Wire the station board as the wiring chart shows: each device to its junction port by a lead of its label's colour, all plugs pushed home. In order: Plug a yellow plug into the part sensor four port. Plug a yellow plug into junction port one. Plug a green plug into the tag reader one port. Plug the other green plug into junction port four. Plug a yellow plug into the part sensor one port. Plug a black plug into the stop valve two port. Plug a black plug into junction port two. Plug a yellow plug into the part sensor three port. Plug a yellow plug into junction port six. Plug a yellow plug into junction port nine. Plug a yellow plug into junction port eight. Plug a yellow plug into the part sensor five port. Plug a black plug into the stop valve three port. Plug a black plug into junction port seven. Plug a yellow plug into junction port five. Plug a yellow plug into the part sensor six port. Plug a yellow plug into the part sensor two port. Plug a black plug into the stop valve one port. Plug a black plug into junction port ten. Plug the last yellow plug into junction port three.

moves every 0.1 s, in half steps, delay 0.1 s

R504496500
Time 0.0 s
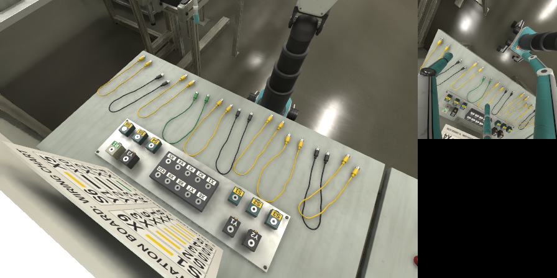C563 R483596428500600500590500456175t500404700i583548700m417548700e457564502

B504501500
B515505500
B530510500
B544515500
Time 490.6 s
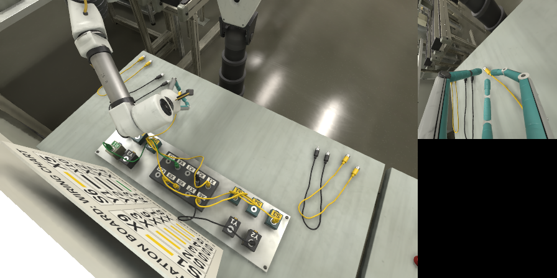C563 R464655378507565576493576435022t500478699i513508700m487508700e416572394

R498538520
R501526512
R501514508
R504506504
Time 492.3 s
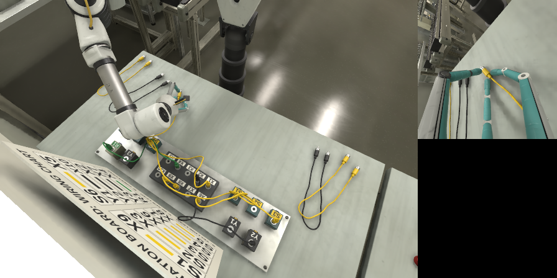C563 R461667386509562578493579439022t500478699i513508700m487507700e413581397

hold
R504500500m500501499
Rm500502499
Ri500502500
Ri501503500m500503500
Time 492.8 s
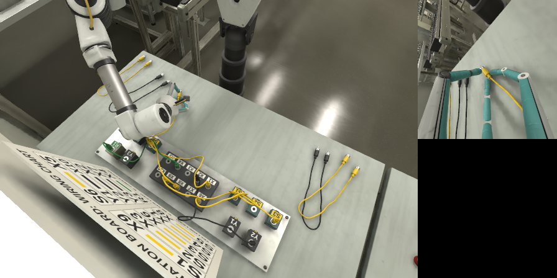C563 R461667386509562578493579439021t500478699i513507699m487507699e413582397

R502500502i502504500m500503501
Rm501502501
Ri503505501m502502501
Ri502504502m502502501
Ri496500501m504500501
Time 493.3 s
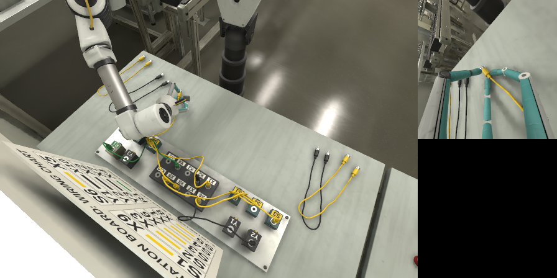C563 R461667386509562578493579439021t500478699i513507699m488507699e413582397

Rm504500501
Ri495501501m504499501
Ri496500501m504498501
Ri496500501m504498500
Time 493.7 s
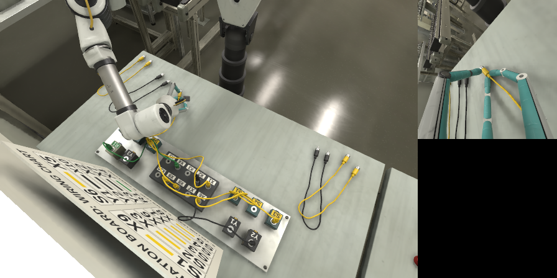C563 R461667386509562578493579439016t500478699i510506700m491505700e413582397

Ri495500500m505497498
Ri493499499m504498498
Ri492499497m502500498
Ri493500497m502502498
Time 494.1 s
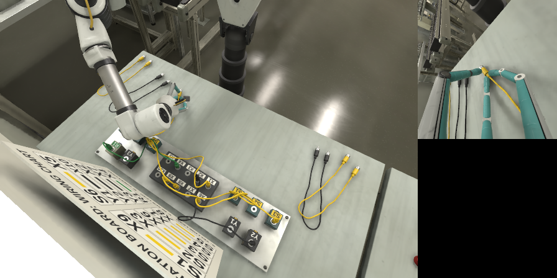C563 R461668386509562578493579439014t500478699i509504701m491503701e413582397

Ri494501498m503504498
Ri496501498m506503498
Ri497500498m509502498
Ri498499498
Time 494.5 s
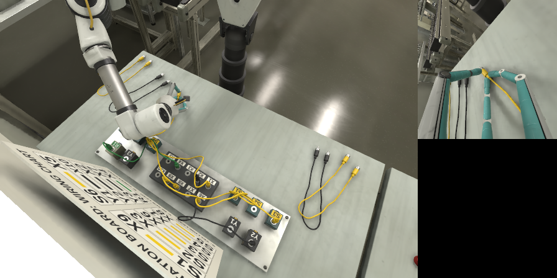C563 R461668386509562578493579439016t500478699i507506699m490506699e413582397

hold
hold
hold
Ri497498501m502497501
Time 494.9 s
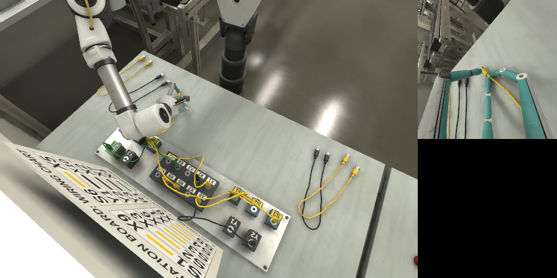C563 R461668386509562578493579439015t500478699i510505699m492506699e413582397

Rm502496501
Ri496499501m501495501
Ri494499499m505496499
Ri491499498m507497497
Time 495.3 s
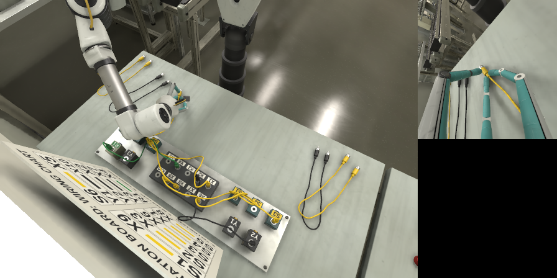C563 R461668386509562578493579439014t500478699i509504701m491502701e413582397

Ri490500497m508501497
hold
Ri497499498m503503499
Rm506503498
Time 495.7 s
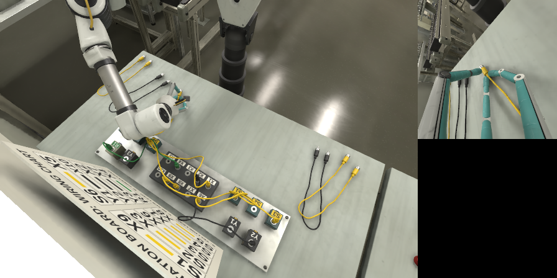C563 R461668386509562578493579439014t500478699i508504701m491502700e413582397

Rm508503497
Rm510501497
hold
Ri495499498m508499498
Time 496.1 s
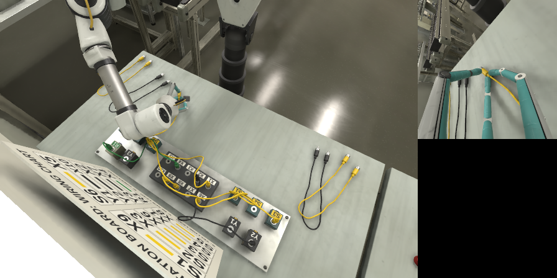C563 R461668386509562578493579439015t500478699i511504701m494505700e413582397

Ri495499498m507498498
Ri491499498m506497499
Ri490500498m505496499
Ri489501497
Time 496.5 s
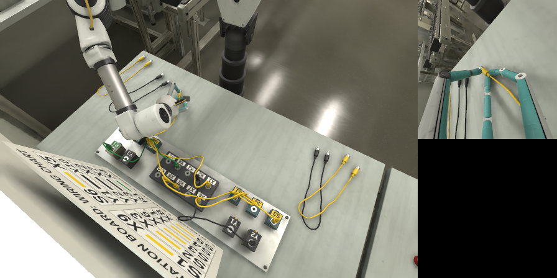C563 R461668386509562578493579439014t500478699i510504701m494504700e413582397

Ri489501497m506496497
Rm507498497
Ri490500497m509501497
hold
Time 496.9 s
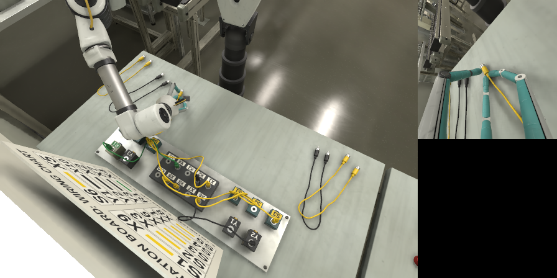C563 R461668386509562578493579439014t500478699i508505700m492501700e413582397

hold
hold
hold
R500486496498500502500
R499472492494500503500
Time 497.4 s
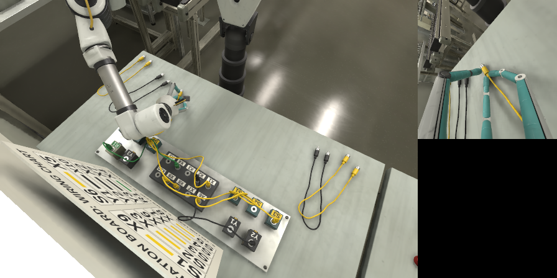C563 R461668386509562578493579439014t500478699i508505700m492502700e413582397

R497452488481500506500e476448514
R497440488469500509500e463428524
R495430485461500510500e456414536
R493430485459502510500e458418542
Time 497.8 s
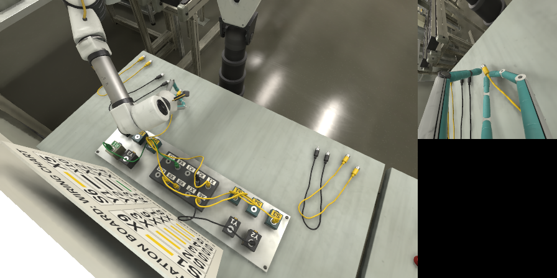C563 R460662384507568573491573432014t500478699i508507700m492502700e410575399

R490430483459502510500
R488434483459502512500
R486438480459500512500
R482440478459500512500
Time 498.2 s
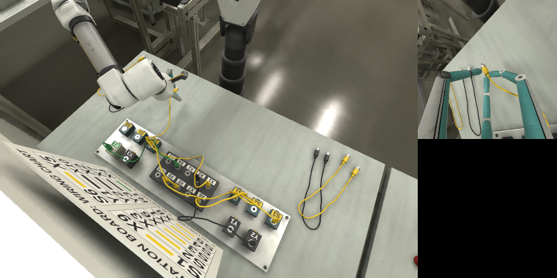C563 R458652380503584553486553416014t500478699i508507700m492502700e403561406

R481442474459500512500
R477446473459502512500
R475450473459502512500
R473454471459500512500e478454554
